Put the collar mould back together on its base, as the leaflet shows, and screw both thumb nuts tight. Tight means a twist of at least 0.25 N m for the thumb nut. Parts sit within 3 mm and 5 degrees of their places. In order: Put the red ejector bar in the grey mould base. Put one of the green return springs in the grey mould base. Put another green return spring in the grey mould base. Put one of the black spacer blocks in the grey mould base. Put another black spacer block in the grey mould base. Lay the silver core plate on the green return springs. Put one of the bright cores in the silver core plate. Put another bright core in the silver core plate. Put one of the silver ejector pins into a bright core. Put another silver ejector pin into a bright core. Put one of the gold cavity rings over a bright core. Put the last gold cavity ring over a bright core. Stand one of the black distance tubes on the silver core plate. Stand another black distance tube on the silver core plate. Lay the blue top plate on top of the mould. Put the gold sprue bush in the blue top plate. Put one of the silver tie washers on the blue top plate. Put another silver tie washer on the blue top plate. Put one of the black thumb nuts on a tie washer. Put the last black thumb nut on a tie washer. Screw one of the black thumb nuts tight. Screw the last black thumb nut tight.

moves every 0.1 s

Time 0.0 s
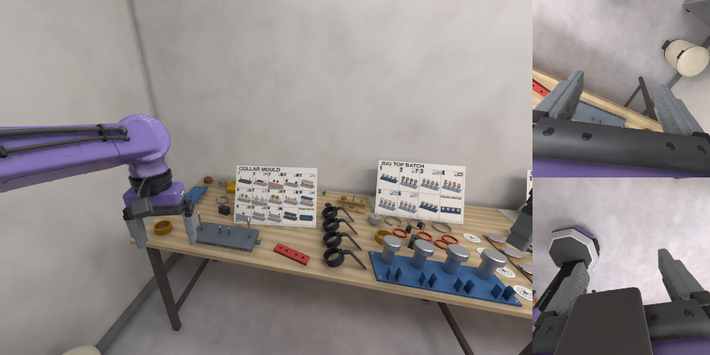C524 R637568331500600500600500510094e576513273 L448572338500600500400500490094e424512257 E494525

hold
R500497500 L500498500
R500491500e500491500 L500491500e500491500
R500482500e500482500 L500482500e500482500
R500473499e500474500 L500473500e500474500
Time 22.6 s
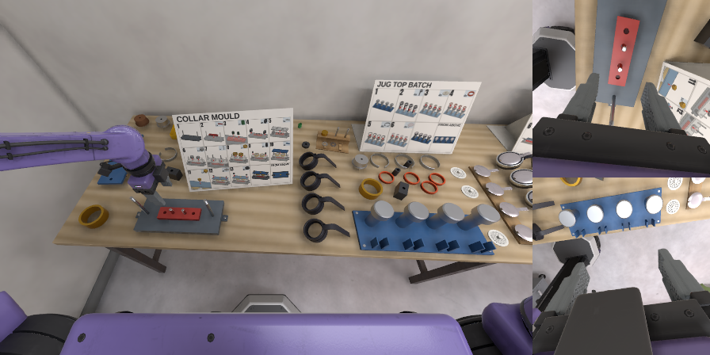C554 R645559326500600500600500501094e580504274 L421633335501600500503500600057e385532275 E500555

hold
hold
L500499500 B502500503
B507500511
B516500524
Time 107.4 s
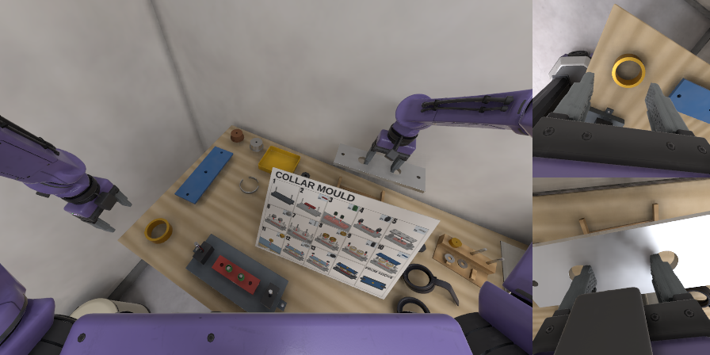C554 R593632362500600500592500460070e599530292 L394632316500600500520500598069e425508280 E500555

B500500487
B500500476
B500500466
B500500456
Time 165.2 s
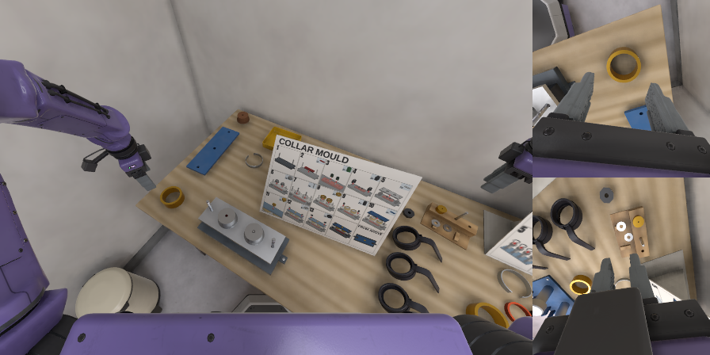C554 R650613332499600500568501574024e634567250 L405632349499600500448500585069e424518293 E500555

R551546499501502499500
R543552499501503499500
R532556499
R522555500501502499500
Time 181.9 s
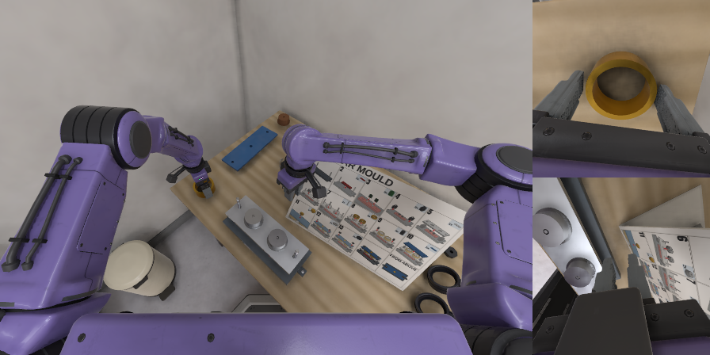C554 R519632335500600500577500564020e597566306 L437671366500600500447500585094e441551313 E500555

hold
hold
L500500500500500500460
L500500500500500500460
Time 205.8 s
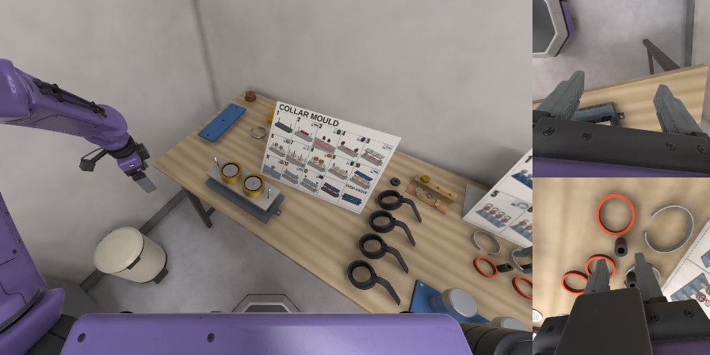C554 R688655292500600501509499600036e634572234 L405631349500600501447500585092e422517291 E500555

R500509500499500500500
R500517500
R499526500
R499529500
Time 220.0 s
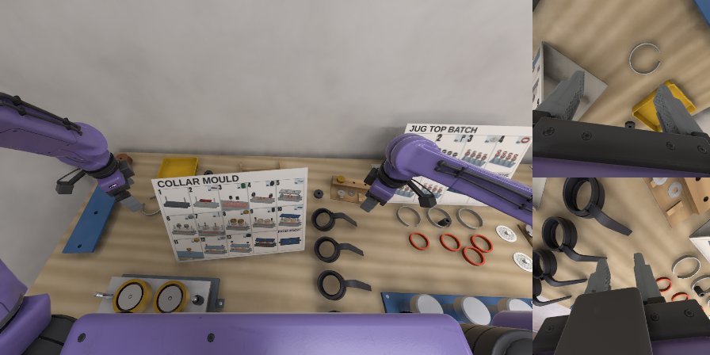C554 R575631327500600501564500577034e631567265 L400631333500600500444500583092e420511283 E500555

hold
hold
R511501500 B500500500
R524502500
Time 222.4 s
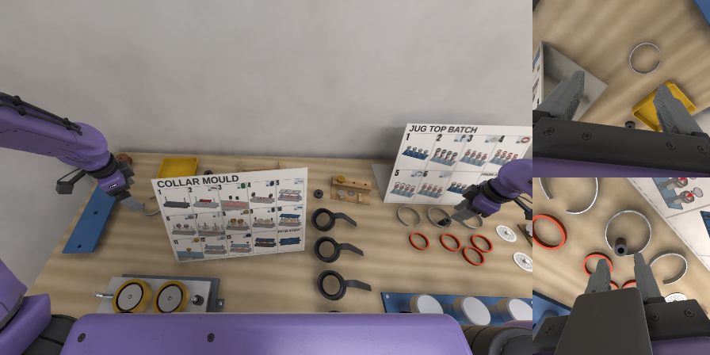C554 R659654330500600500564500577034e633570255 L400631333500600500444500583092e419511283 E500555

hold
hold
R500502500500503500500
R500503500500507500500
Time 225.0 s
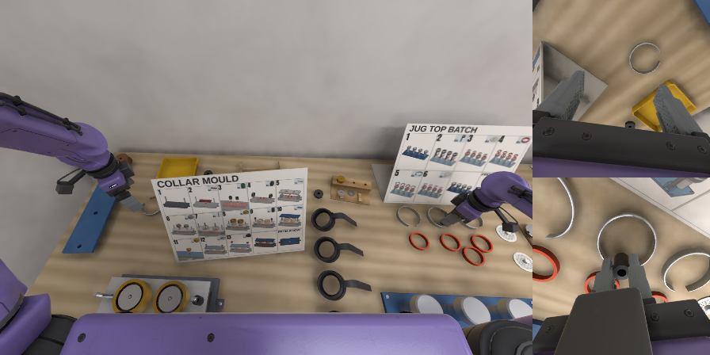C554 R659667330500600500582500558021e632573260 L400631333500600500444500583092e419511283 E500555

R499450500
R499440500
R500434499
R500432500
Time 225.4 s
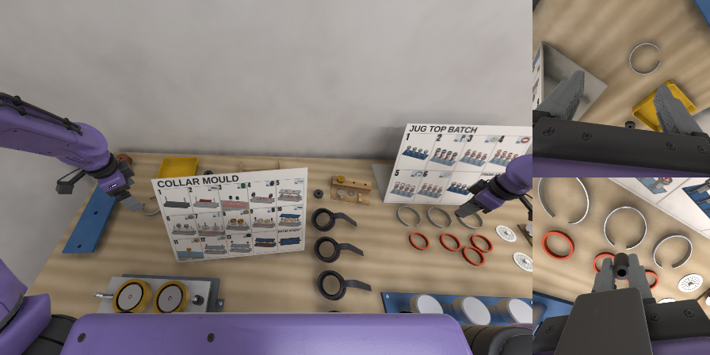C554 R659646330500600501582500558021e634570253 L400631333500600500444500583092e419511283 E500555

R501432500
R500431500
R500434500
R500439500
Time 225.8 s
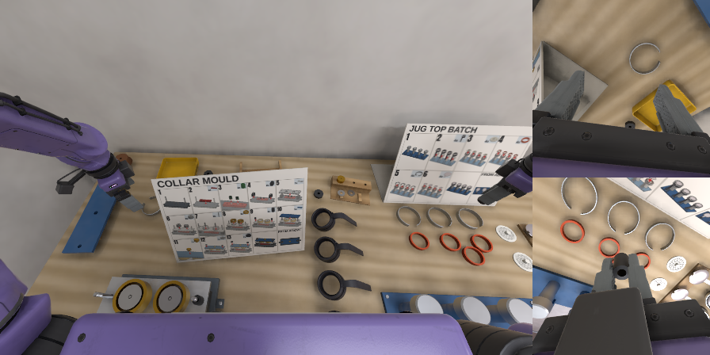C554 R659624330500600501582500558021e634568249 L400631333500600500444500583092e419511283 E500555

R500450500
R500462500
R500476500
R500487500
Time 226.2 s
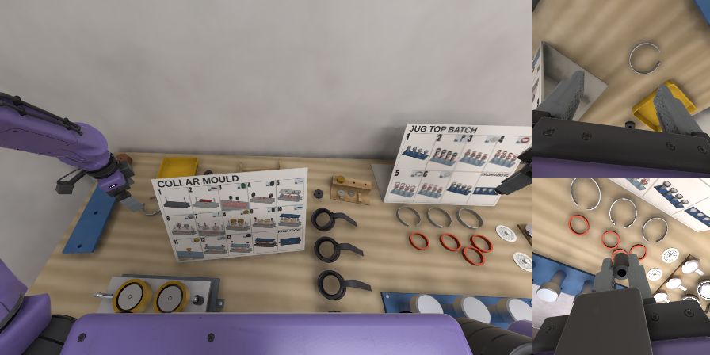C554 R659611330500600500582500558021e634567250 L400631333500600500444500583092e420511283 E500555

hold
hold
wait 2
B499500504
B498500510
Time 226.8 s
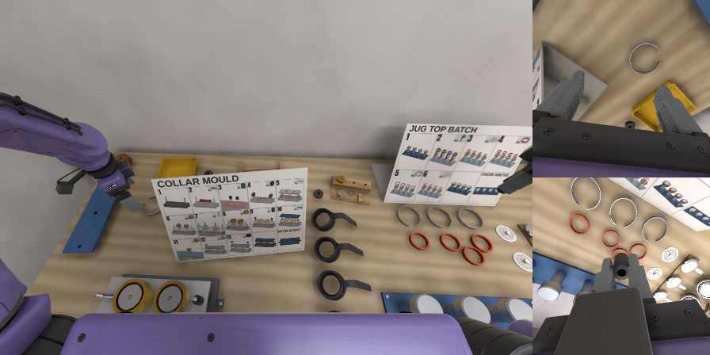C554 R659611330500600500582500558021e634567250 L400631333500600500444500583092e419511283 E500555

B496500519
B494500526
R498499501 L498500499 B492500534
B490500541
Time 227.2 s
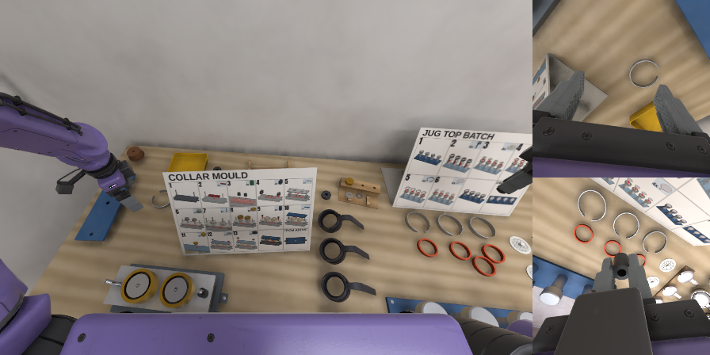C554 R659611330500600500582500558021e634567250 L400631332500600500444500583092e419511283 E500555

B488500548
L499500499 B487499554
R499499500 B486499560
B484499566
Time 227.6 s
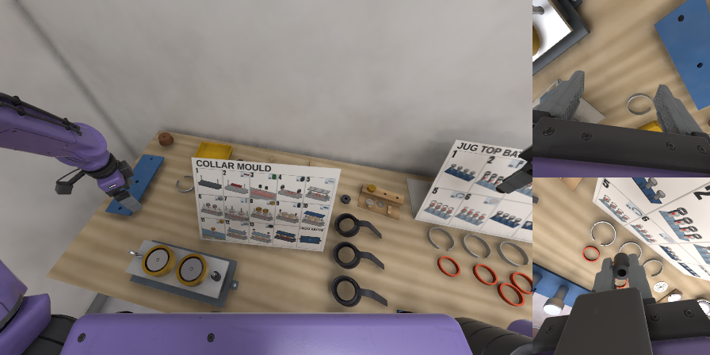C554 R658611330500600500582500558021e634567250 L399631332500600500444500583092e419511283 E500555

B483499571
R499499500 B482499576
B481499581
L499500499 B480498584
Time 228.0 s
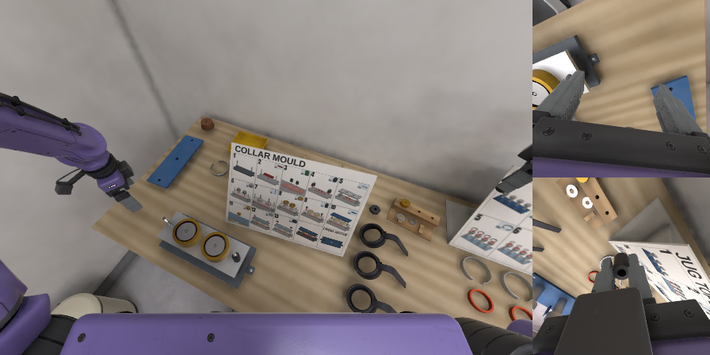C554 R658611330500600500582500558021e634567250 L399631332500600500444500583092e419511283 E500555

B479498587
B479498589
B479498589
R500500500 B479498591
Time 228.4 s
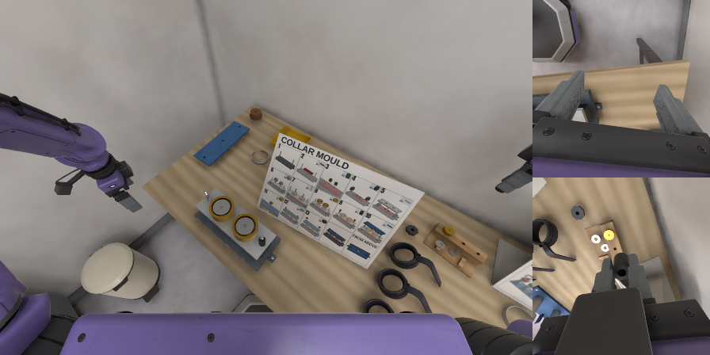C554 R658611330500600500582500558021e633567254 L399631332500600500444500583092e417511279 E500555

B478498591
B478498590
B479498589
R500499499 B480498587
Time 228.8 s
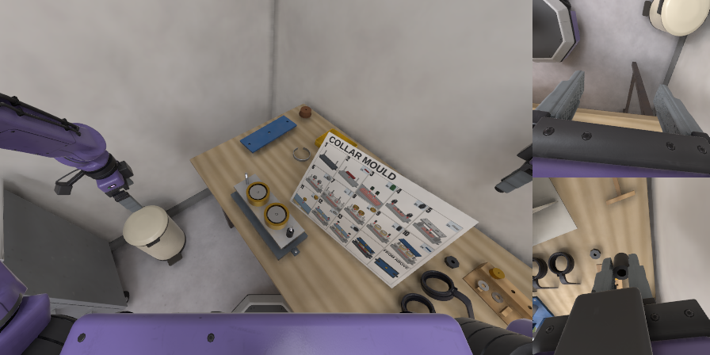C554 R658611331500600500582500558021e634567251 L399631332500600500444500583092e419511283 E500555

B480498585
B480498581
B481498578
B483498573
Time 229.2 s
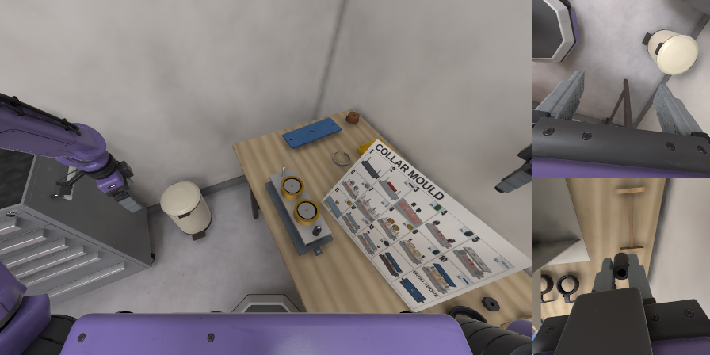C554 R658611330500600500582500558021e634566251 L399631332500600500444500583092e419511283 E500555

B484498568
R501500499 B485499562
L501500501 B487499556
B489499550
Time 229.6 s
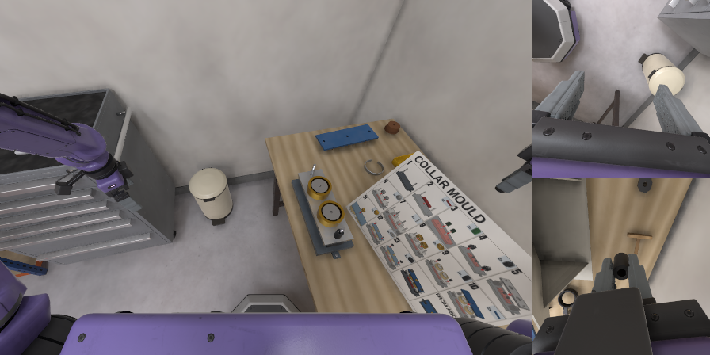C554 R658611330500600500582500558021e634567251 L399631332500600500444500583092e419511283 E500555

B490499545
B491499538
L501500500 B493499529
R501500499 B495499521
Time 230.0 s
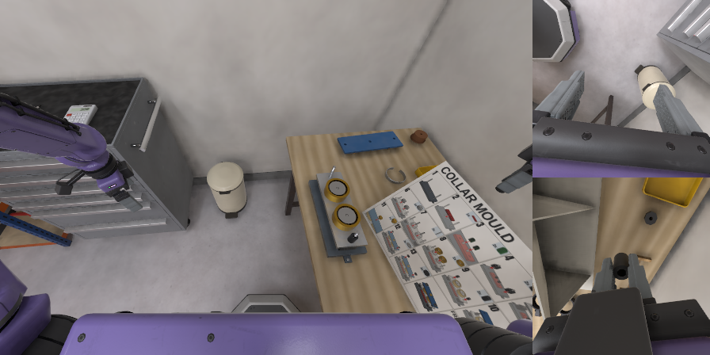C554 R658611330500600500582500558021e634567251 L399631332500600500444500583092e419511283 E500555

B497499514
R502500498 L502500501
R501500499 L501500502
hold
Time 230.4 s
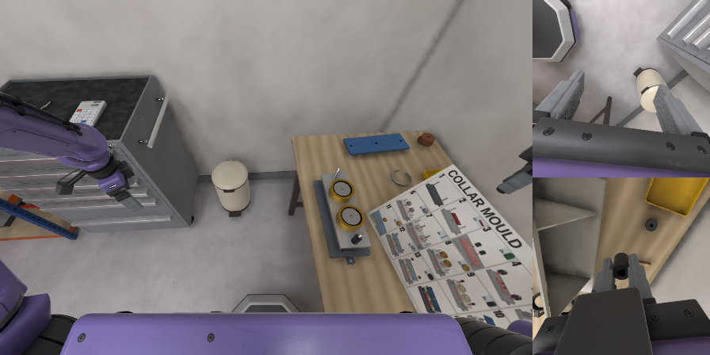C554 R659611330500600500582500558021e634567250 L400631332500600500444500583092e419511283 E500555

hold
hold
hold
hold
R498488501500501500500 B500500500
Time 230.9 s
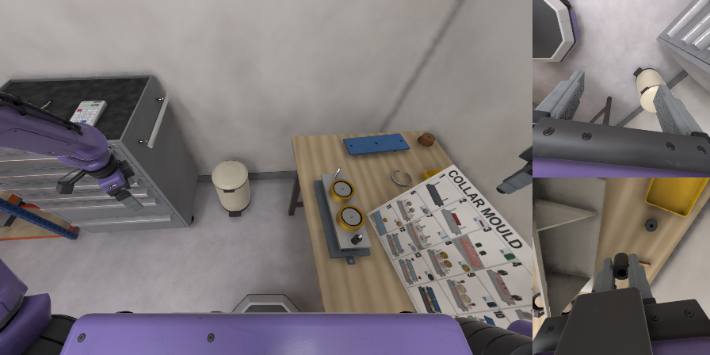C554 R659611330500600500582500558021e634567250 L400631333500600500444500583092e419511283 E500555

R494477502500503500500
R483465507500505500500
R470461512500507500500
R455466518500507500500
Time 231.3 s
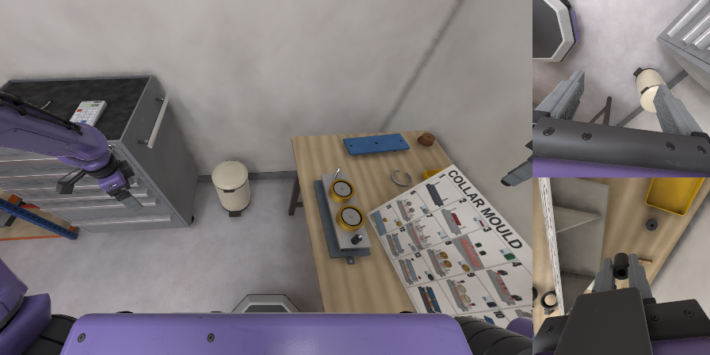C554 R656604331500600500584500555021e634565252 L400631333500600500444500583092e419511283 E500555

R444476522499508500500
R438488524499508500500
R436496525499508500500
R436502525500508501500
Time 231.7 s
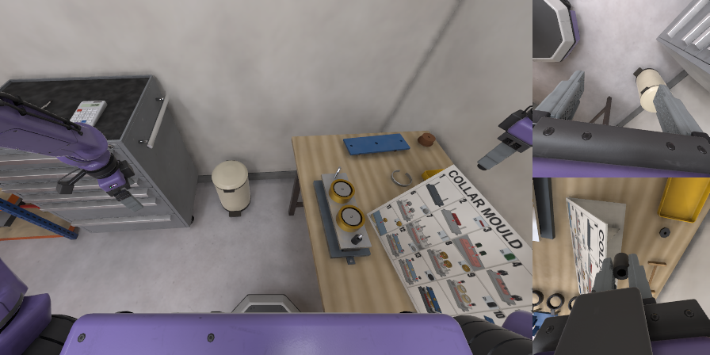C554 R635596339501600500589500546021e633563258 L400631333500600500444500583092e420511283 E500555

R437505525500508501500
R443507522500508501500
R450508520500507500500
R457509517501506500500e493498520
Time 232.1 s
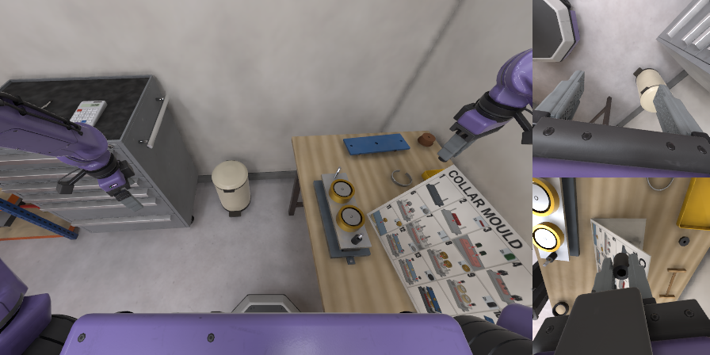C554 R616598346500600499593500538021e630560266 L400631333500600500444500583092e420511283 E500555

R459510516501505500500e492499521
R454512518501506501500e490499524
R447514521500507501500e486498530
R441518523500508500500e482495534
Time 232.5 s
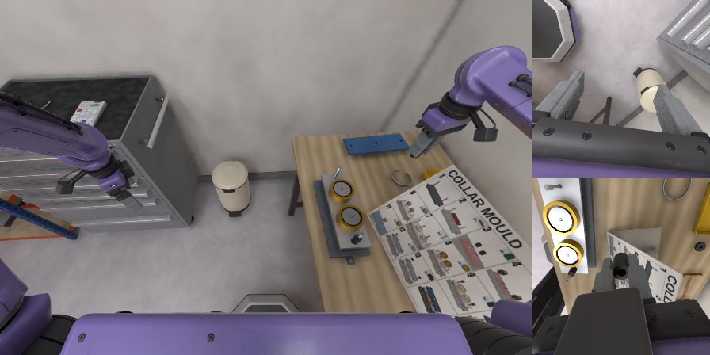C554 R603601352500600500595500532021e627559274 L400631333500600500444500583092e419511283 E500555

R439521524500508500500e479496536
R440525524501508500500e477499536
R442528523501508501500e475502536
R445535522501508501500e474508535
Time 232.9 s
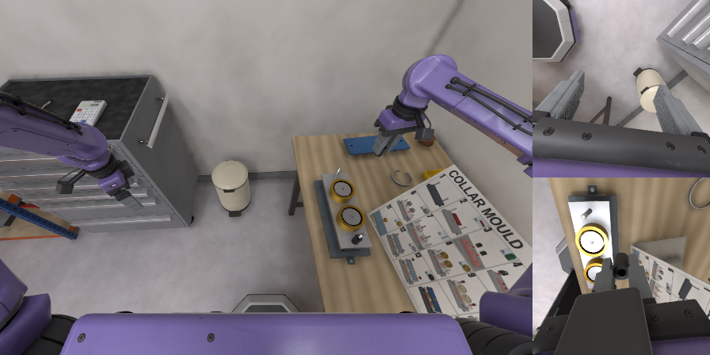C554 R581609360500600499598500522021e619558286 L400631333500600500444500583092e420511283 E500555

R450541520501508500500
R459546516500508500500
R469548512501507500500
R482543507501506501500
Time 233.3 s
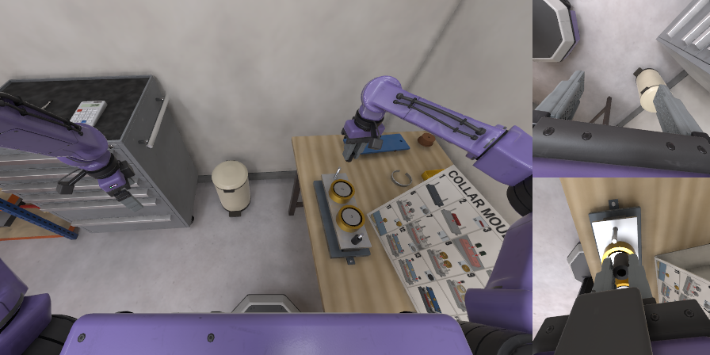C554 R566624366500600499599500513021e611562296 L400631333500600500444500583092e420511283 E500555

R491534503501504501500
R498520501
hold
hold
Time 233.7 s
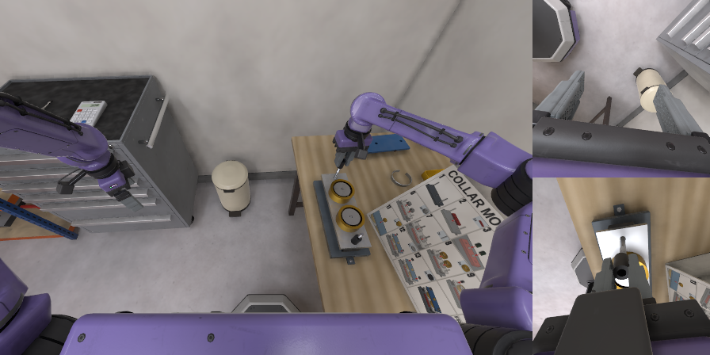C554 R563633367499600500600501510021e609565298 L400631333500600500444500583092e419511283 E500555

hold
R500500500
hold
R502500500
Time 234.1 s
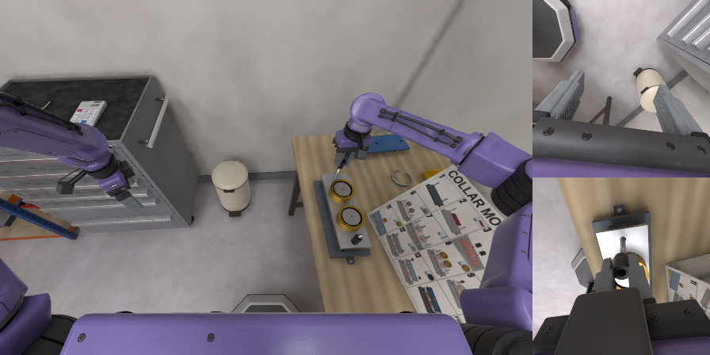C554 R563633367500600500600500510021e609565298 L400631333500600500444500583092e419511283 E500555

R503500500
R503501500
R502503500e500506501
R501505500
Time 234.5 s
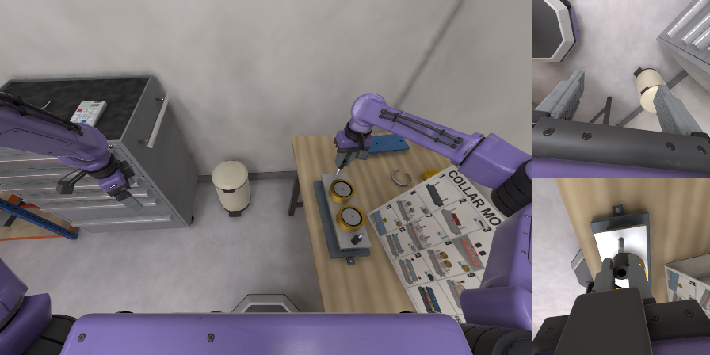C554 R564633367500600500600500510021e609565297 L400631333500600500444500583092e419511283 E500555

R500506500
R500506500
R499506500
R500505500
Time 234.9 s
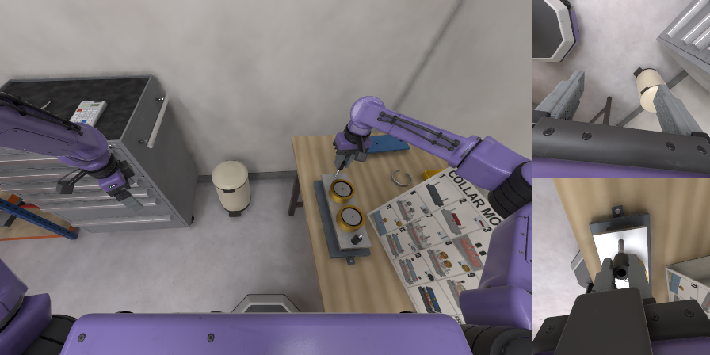C554 R564636367500600500600501510021e609567297 L400631333500600500444500583092e419511283 E500555

R500503500
hold
hold
hold
R500510499
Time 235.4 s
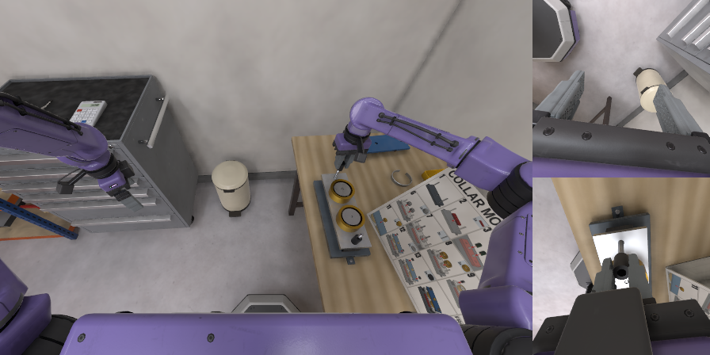C554 R564636367500600500600500510021e609567298 L400631333500600500444500583092e419511283 E500555

R499521499
R499533499
R499535500
R500532500
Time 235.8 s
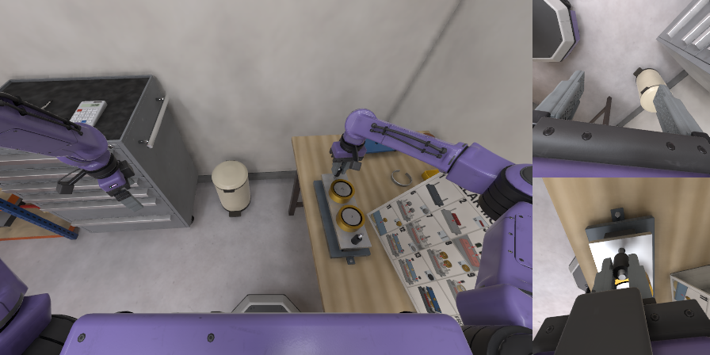C554 R564646367500600499600500510021e608570298 L400631333500600500444500583092e419511283 E500555

R500523500e497512502
hold
R500504499
hold
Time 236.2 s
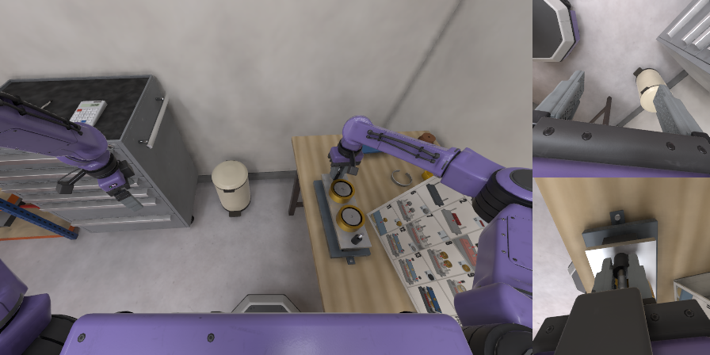C554 R564651367500600500600500510021e607573299 L400631333500600500444500583092e419511283 E500555

hold
R500500500
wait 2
R500500500500500500515 L507500498500501500500
R500499500500500500513 L515500496500502500500
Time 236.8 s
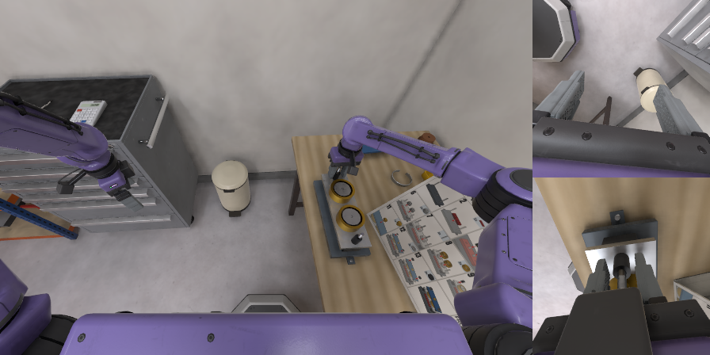C554 R564651367500600500600500510035e608573299 L401631332500600500444500583092e420511283 E500555

R500493500 L524500494500503500500
R500486500 L528499493500503500500
R501475500 L528500493500504500500
R501467499500500499500 L524500494
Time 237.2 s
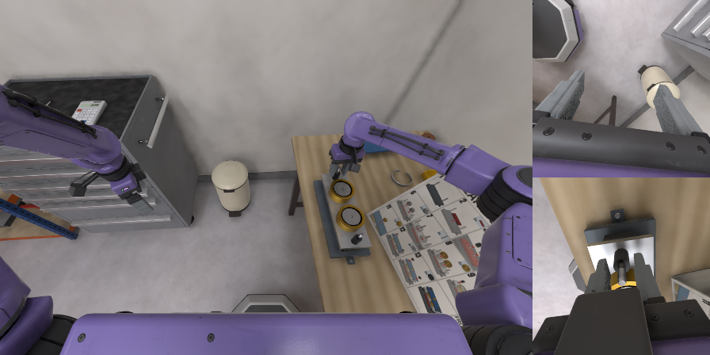C554 R564646367500600500600500510034e608571299 L409631330500600500447500585092e424509282 E500555

R500462500e504485497 L515500496
R500462499e503488498 L507500497500501500500
R500468500e502489498
R499474500e501490499
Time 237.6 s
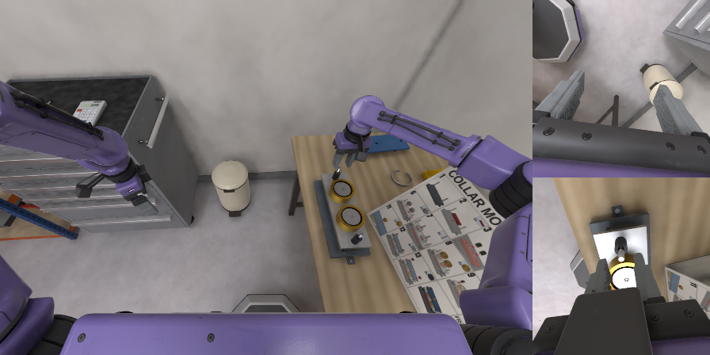C554 R564635367500600500600500510034e609567297 L412631330500600500448500586092e426508282 E500555

R500485500 L500500500
hold
hold
hold
hold
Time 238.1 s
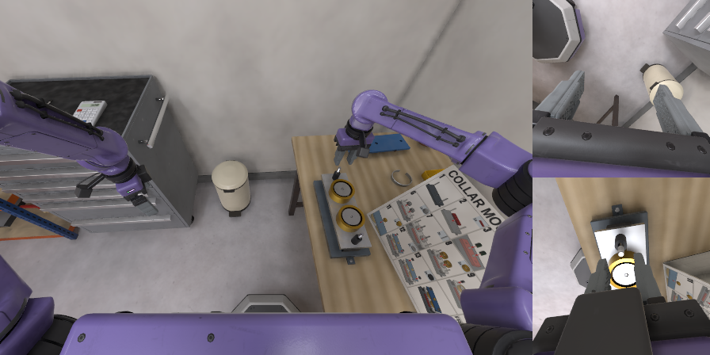C554 R564631367500600500600500510034e610565297 L412631330500600500448500586092e426508282 E500555

B506500500
B515500500
B527500501
B538500501
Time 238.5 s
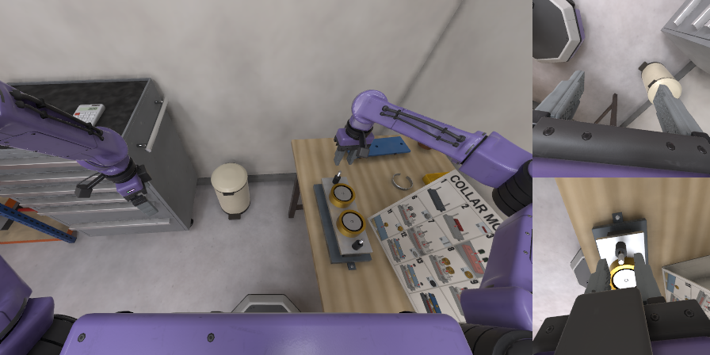C553 R564631368500600500600500510034e610565297 L412631330500600501448499586092e426508281 E500555

B549500502
B557500502
B564500502
B569500501
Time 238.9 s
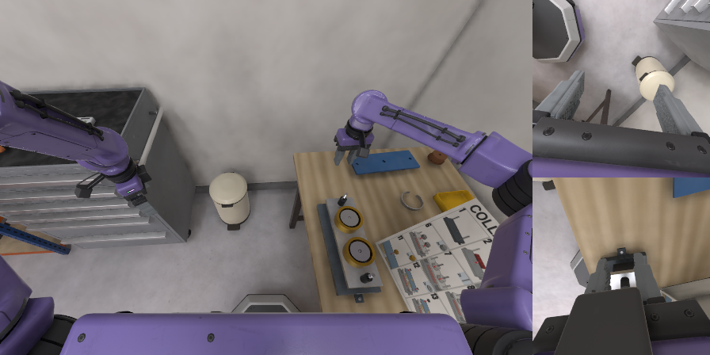C554 R564631367500600500600500510034e610565294 L412631330500600500448500586092e426508279 E500555

B572500501
B572500501
B572500501
B569500501
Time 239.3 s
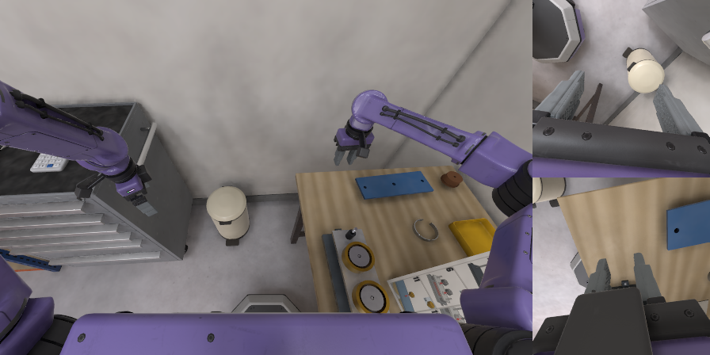C554 R564631367500600500600500510034e609565297 L412631329500600500448500586092e426508281 E500555

B564500501
B557500500
B549500500
B539500500
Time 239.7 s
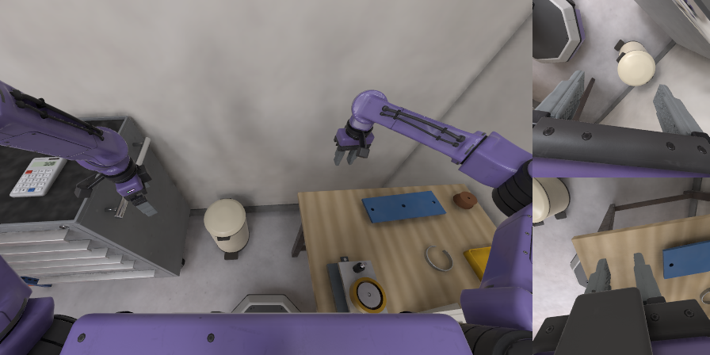C554 R564631367500600500600500510034e610565297 L412631329500600500448500586092e426508281 E500555

B527500501
B515500500
B507500497
B509500486
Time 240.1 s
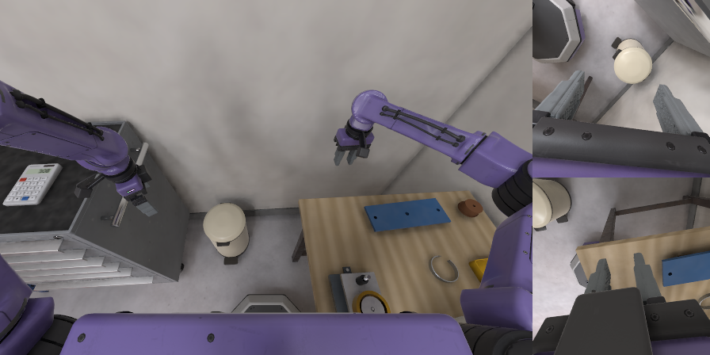C554 R564631367500600499600500510034e610565297 L412631329500600500448500586092e426508281 E500555

B517500470
R502501502500501500500 L502500503 B528499454
R503504505 B537498441
R503503504 B544498431
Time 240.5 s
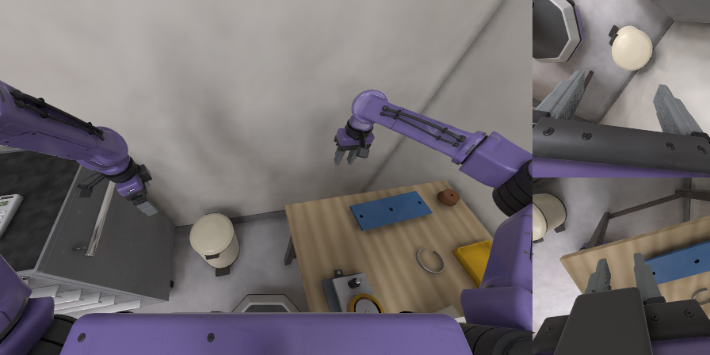C554 R565631367501600500600499509034e608565298 L412631330500600500448500586092e425508278 E500555

B547497426
R502499498 L501499499 B549497423
L501499499 B548497423
B545497429
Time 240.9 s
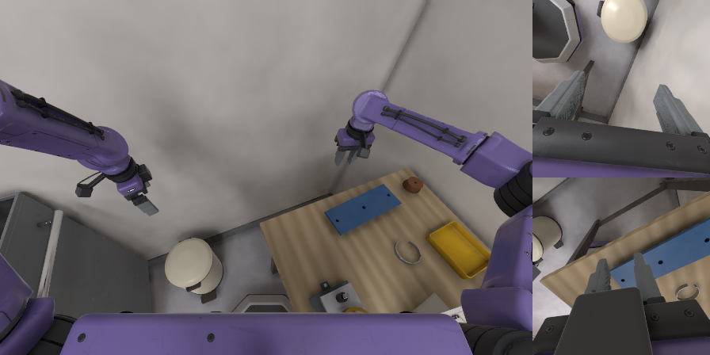C554 R565631367501600500600499509034e608565298 L412631330500600500448500586092e425508278 E500555

B539498438
B532499451
R499498498 L499499497 B522499466
R497497497 B511500481
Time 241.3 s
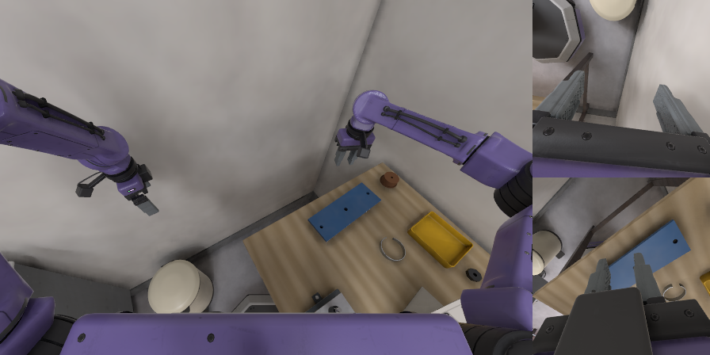C554 R565632366500600500600500509034e609565296 L412631330500600500448500586092e425508280 E500555

L498499495
R497498498
hold
hold
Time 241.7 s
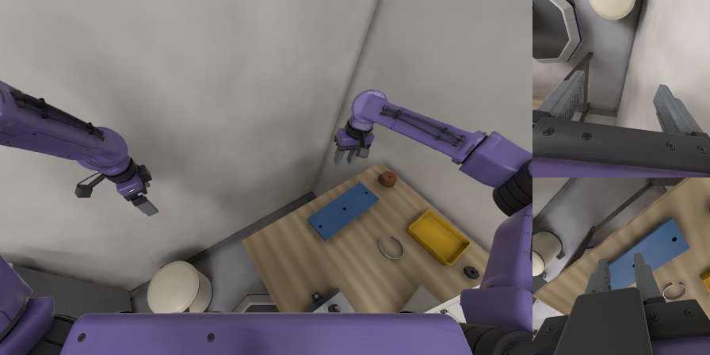C554 R564631367501600500600499509034e610565298 L412631330500600500448500586092e426508282 E500555

hold
hold
hold
L499499499
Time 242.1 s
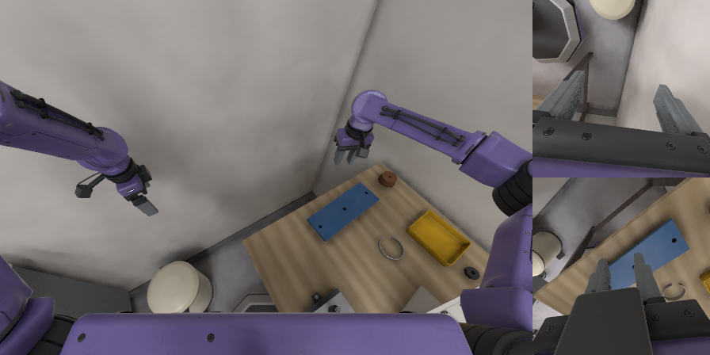C554 R564631367501600500600500509034e609565297 L412631330500600500448500586092e426508282 E500555

hold
hold
hold
hold
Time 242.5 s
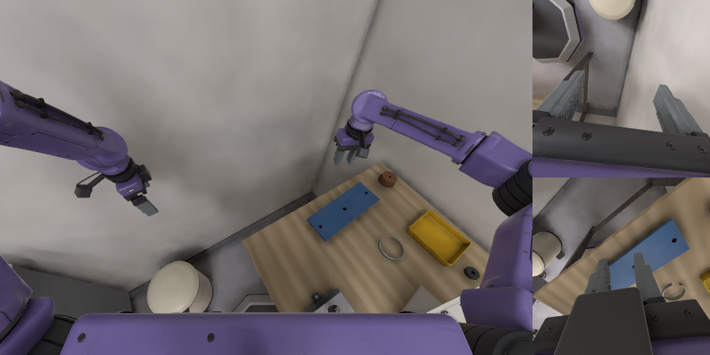C554 R564631367501600500600499509034e609565297 L412631330500600500448500586092e426508282 E500555

R505502500501494500500 L511500498
R510504500501487500500 L523500497500500499500
R517507500502478500500 L540501495501499499500
R523510499502471501532 L553501495501499498500
